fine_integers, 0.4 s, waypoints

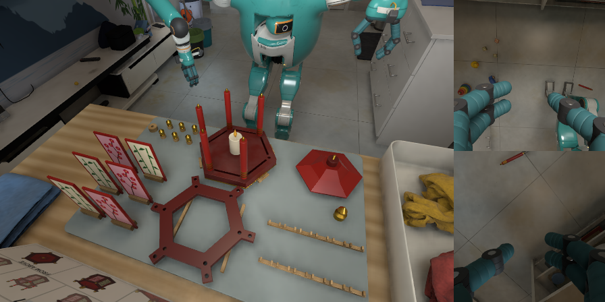R 365 -327 767, 0 0 -100, 61 79 0, 34, tips 0 -26 145, 12 25 147, -12 25 147. L 438 344 1003, 0 0 -100, 1 -100 0, 40, tips 0 29 145, 12 -28 147, -12 -28 147. Base. Camera 1210 192 1340, -62 -27 -74, -33 94 -7
36458,-32660,76722,-10090,-29720,-9,3400,0,-2604,14547,1152,2515,14683,-1151,2496,14653,43846,34356,100253,31386,94,20,4017,0,2924,14526,1151,-2782,14696,-1152,-2824,14679,0,0,0

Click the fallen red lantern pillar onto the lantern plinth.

33084,-33938,70729,-16359,-26785,0,3398,0,-2621,14579,1151,2549,14691,-1151,2471,14662,43848,34357,100248,31389,94,17,4009,0,2855,14519,1151,-2789,14691,-1152,-2831,14674,24,0,0
